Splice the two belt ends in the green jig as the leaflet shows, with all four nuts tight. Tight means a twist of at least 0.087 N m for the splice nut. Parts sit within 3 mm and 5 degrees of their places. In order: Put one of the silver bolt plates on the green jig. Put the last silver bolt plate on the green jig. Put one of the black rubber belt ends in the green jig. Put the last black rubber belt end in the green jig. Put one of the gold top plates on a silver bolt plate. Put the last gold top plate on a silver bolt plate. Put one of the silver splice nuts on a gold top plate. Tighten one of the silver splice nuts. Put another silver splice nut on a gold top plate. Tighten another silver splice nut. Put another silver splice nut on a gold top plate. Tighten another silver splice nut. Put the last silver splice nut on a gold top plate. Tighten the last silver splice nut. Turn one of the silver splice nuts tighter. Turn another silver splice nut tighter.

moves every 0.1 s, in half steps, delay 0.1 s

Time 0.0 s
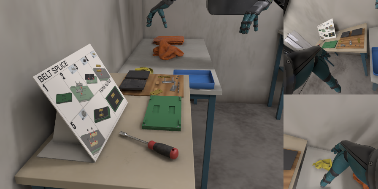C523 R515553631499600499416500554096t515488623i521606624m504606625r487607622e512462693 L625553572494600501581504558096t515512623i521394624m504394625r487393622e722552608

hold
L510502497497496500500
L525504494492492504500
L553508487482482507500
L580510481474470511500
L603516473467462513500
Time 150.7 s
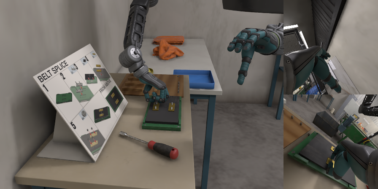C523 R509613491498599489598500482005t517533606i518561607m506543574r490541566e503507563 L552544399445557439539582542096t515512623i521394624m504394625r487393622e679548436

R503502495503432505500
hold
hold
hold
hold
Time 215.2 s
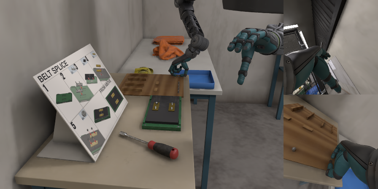C523 R543620593500600500407500537010t517529606i517565608m506543574r490540566e557520658 L552544399445557439539582542096t515512623i521394624m504394625r487393622e679548436

Rt500504500
Ri501495500
Rt500501500i501495500
Rt500502500i500495500
Rt500501500
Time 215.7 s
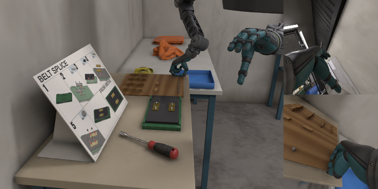C523 R543619593500600500407500537001t517534606i519556608m506543574r490540566e557520658 L552544399445557439539582542096t515512623i521394624m504394625r487393622e679548436

Rt500501499i500498498
Rt501502498i501497497m500500497r500500497
hold
Rt501505498i501495498m500500497r500500497
Rt500505498m500500497r500500497
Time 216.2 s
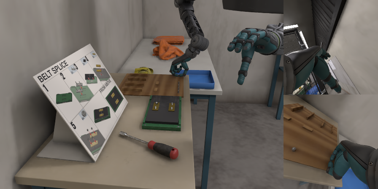C523 R543619593500600500407500537000t518534606i519555608m507543572r490540564e557520658 L552544399445557439539582542096t515512623i521394624m504394625r487393622e679548436

Rm500500497
Rm500500497r500500497
R500498500
R500494500m500500497r500501497
R500480500
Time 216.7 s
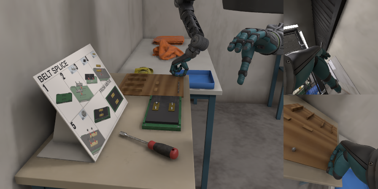C523 R543619593500600500407500537000t518534606i519555608m507544567r490540560e557520658 L552544399445557439539582542096t515512623i521394624m504394625r487393622e679548436

R500460500
R500450500m500501498r500501498
R500454502
R500468500
hold
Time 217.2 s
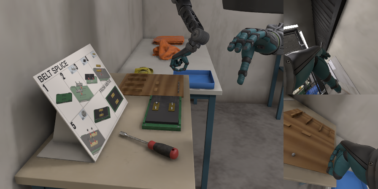C523 R543611593499600500407500537000t518534606i519555608m507544564r490542557e552514659 L552544399445557439539582542096t515512623i521394624m504394625r487393622e679548436

hold
hold
hold
R496498491500490500500
R491498477500478500500
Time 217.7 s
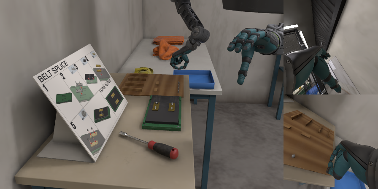C523 R543609593500600500407500536000t518534606i519555608m507545564r490542556e551513659 L552544399445557439539582542096t515512623i521394624m504394625r487393622e679548436

R485496456498460500500
R481496438498446498500
R476494423498432498500
R473494416498424498500
R472494412496422501500
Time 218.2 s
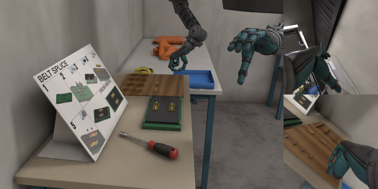C523 R540608581500600499400500500000t517534606i519555608m507545564r490542556e548512658 L552544399445557439539582542096t515512623i521394624m504394625r487393622e679548436

R470494412496420499500
R472496412498420498500
R470496412498420498500
R472498412498422498500
R472498412497422496500
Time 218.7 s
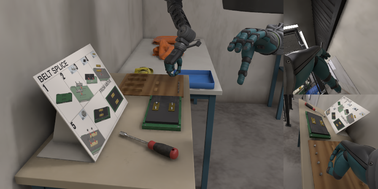C523 R532606556502600499427501432000t517534606i519555608m507545564r490542556e541513654 L552544399445557439539582542096t515512623i521394624m504394625r487393622e679548436

R470498414497424496500e458528462
R471498418497426496500
R472498420497428496500
R474500422497430496500
R472500420497428496500
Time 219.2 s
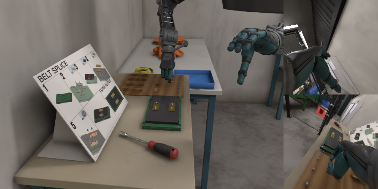C523 R526606537504600500477501403000t517534606i519555608m507545564r490542556e531521644 L552544399445557439539582542096t515512623i521394624m504394625r487393622e679548436

R471500418499426496500
R470498414499424496500
R472496412500422498500
R472496412500420498500
R470494410500420498500
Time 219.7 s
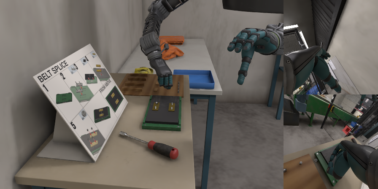C523 R519606516505600503539501408000t517534606i519555608m507545564r490542556e519531621 L552544399445557439539582542096t515512623i521394624m504394625r487393622e679548436

R469496408500420498500
R467496409500420500500
R468498411500422500500
R469500415502426500500
R472506424502434500500
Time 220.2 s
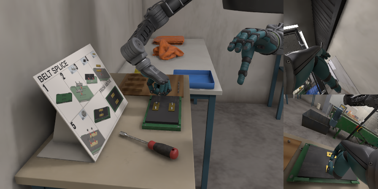C523 R511605491503600506592499460000t517534606i519555608m507545564r490542556e513536581 L552544399445557439539582542096t515512623i521394624m504394625r487393622e679548436

R478512441500450502500
R485520464500468502500
R491522485500484502500
R497518495
hold
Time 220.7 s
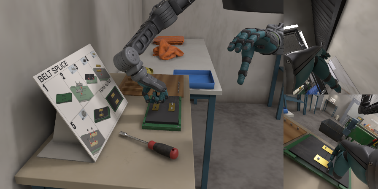C523 R508609481501600507600499492000t517534606i519555608m507545564r490542556e519531550 L552544399445557439539582542096t515512623i521394624m504394625r487393622e679548436

hold
hold
R498502500
R500504502
R500506500
R500506500502500500500
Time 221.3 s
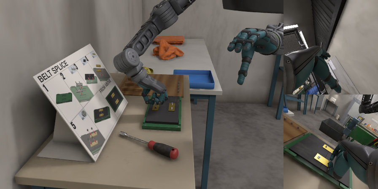C523 R508610481501600507600500492000t517534606i519555608m507545564r490542556e520531549 L552544399445557439539582542096t515512623i521394624m504394625r487393622e679547436

hold
R500502500
hold
R500504500
R500504500
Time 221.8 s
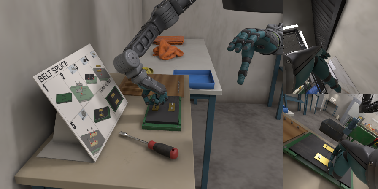C523 R508611481501600508600500492000t517534606i519555608m507545564r490542556e520531548 L552544399445557439539582542096t515512623i521394624m504394625r487393622e679547436

R500504500
R500504500
R500506500
R500506500
hold
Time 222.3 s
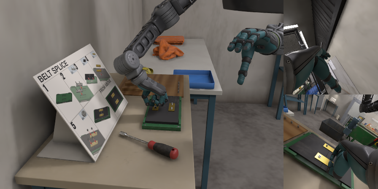C523 R508612481501600508600500492000t517535606i519555608m507545564r490542556e521531547 L552544399445557439539582542096t515512623i521394624m504394625r487393622e679547436

R500500500
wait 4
Ri501494497m500501499r500501500
R500500500500502500500t500506497i501493496
R498502500500516502500t501508496i502492495
R498502500499534504500t501509496i502491495
R496504503499564506500
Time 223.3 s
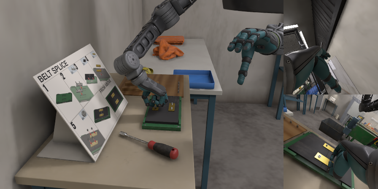C523 R508612481501600508599500488001t517535606i519555608m507546563r490543556e521532548 L552544399445557439539582542096t515512623i521394624m504394625r487393622e679547436

R496504503502590508500
R497504505502606508500i499492495
R497504505502608508500e489524618
R499504504500604508500
R498502502500598508500e508520582
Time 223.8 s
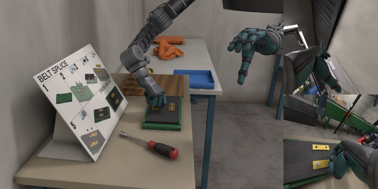C523 R507612480500600509565506424000t517535607i519555608m507546563r490543556e516539574 L552544399445557439539582542096t515512623i521394624m504394625r487393622e679547436

R498502502500594508500
R498502502500592508500
R500502502500592508500
R500502502500594508500
R500502502502598508500
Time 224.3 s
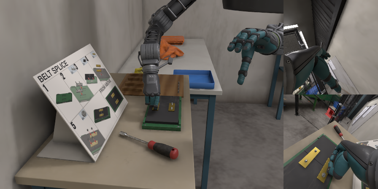C523 R506612481501600508489508401001t517535607i519555608m507546563r490543556e519544589 L552544399445557439539582542096t515512623i521394624m504394625r487393622e679547436

R500502502502602508500
R502502502502606510500
R502502502500608510500
R502502502502610510500
R502502502502610510500
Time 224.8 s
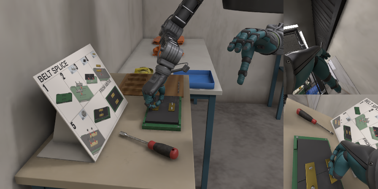C523 R506612482502600508416506445001t517535607i519555608m507546563r490543556e533556583 L552544399445557439539582542096t515512623i521394624m504394625r487393622e679547436

R502502502504600509500
R504500501504564507500
hold
hold
hold
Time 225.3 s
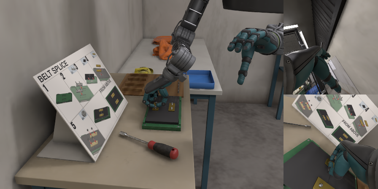C523 R507613482502600508400501508001t516535607i519555608m507546563r490543556e544560568 L552544399445557439539582542096t515512623i521394624m504394625r487393622e679547436

R502502500500500500500
R502500500500492500500t501504498i501496498
R504500497500482498500t500499500i500501500e485498517
R504498497499454496500t500497500i500502500
R501498496498422492500t500495501i500504500
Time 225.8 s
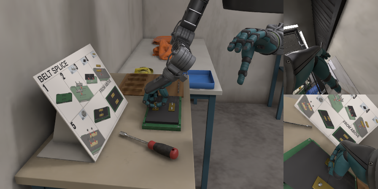C523 R507612482502600508400502503001t517535607i519556609m507546563r490543556e543560569 L552544399445557439539582542096t515512623i521394624m504394625r487393622e679547436

R500498500498400492500t500498500
R498498500498392490500i499504500m500500501r500500501e439468580
R498498498498390490500i499502500m500499505r500498505
R498498498498390490500m500498507r500497506
R500500498496394491500t501501500i500500499m500498508r500498507
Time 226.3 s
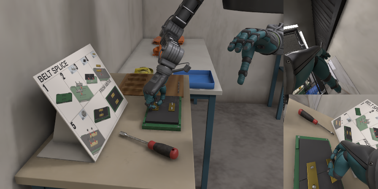C523 R507612481501600509429507430006t517532607i518561609m507545564r490542558e530554586 L552544399445557439539582542096t515512623i521394624m504394625r487393622e679547436

R498500498496400491500m500500506r500499505
R496498499498404490500m500500502
R498498498498406490500m500500502r500500502
R500498498498408490500e463458458
R500500498498406490500
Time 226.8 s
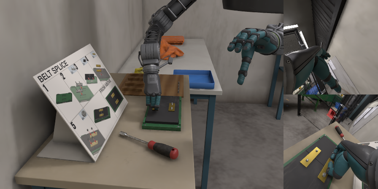C523 R507612481500600509508509401004t518533607i518561608m507543572r490540565e518543587 L552544399445557439539582542096t515512623i521394624m504394625r487393622e679548436

R498498498498404490500
R502500498498398490500
R504500497498394490500
R502500498500390490500e516464368
R502502500500392490500
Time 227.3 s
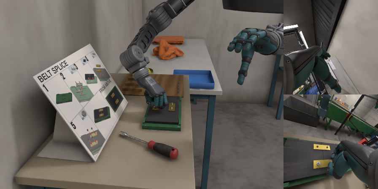C523 R507613481500600507581504441004t518533607i518561608m507543574r490540566e516537568 L552544399445557439539582542096t515512623i521394624m504394625r487393622e679548436

R500500500501420494500
R502500502502462498500
hold
hold
hold
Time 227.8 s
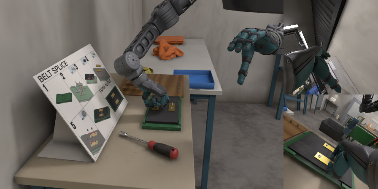C523 R508613481501600508600500491004t518533607i518561608m507543574r490540566e521531547 L552544399445557439539582542096t515512623i521394624m504394625r487393622e679548436

hold
R498498500t500502500i500498500
R498498500500502500500t500505500i501495500
Rt500504500
R500502500500502500500t500501500i501495500
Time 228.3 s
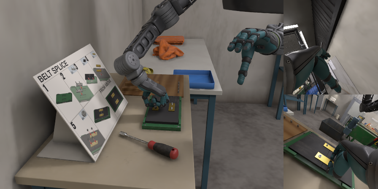C523 R508613481501600508600500491002t518535607i518559608m507543574r490540566e521531547 L552544399445557439539582542096t515512623i521394624m504394625r487393622e679548436

R500502500500504500500t500497499i500495500
R500502500500506500500t500500499i500498499
R498500500500510502500t500504497i500497497m500500498r500500498
R498500500500522502500t501507496i502494495m500500497r500500497
R498500500501554504500t501506497m500500497e474516573
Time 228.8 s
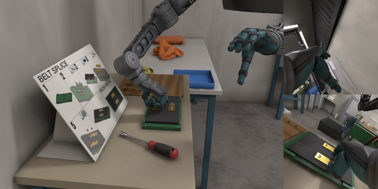C523 R508613481501600508599500486000t518535606i519556608m507543573r490540566e520532549 L552544399445557439539582542096t515512623i521394624m504394625r487393622e679548436

R498500500502586508500t501507497i502492496m500500497r500500497
R496500503502604510500m500500497r500500497
R498500502500608508500i500492496m500500497
R498500502500604508500m500500497r500500497
R498500502500596508500
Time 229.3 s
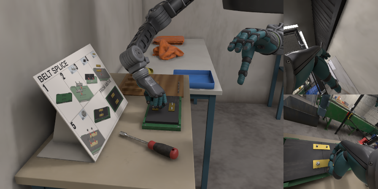C523 R507613480500600509567507426000t518535606i520555608m507543568r490540561e514537573 L552544399445557439539582542096t515512623i521394624m504394625r487393622e679547436

R498502500500590508500t501508496m500500497r500501497
R498500502499586506500
R498500502499586506500e522526536
R500500502502588508500m500501498r500501499
R500500502502592510500
